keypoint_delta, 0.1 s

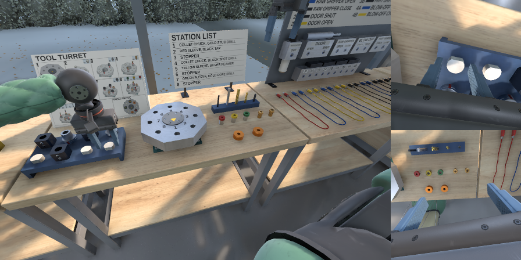R 304 119 649, 0 100 0, 91 0 41, 110. L -300 392 384, 0 100 0, -97 0 -25, 48. Base. Camera 459, 0 65 76, 100 0 0

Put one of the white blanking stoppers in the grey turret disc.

R500500500 L500508500 B500500500
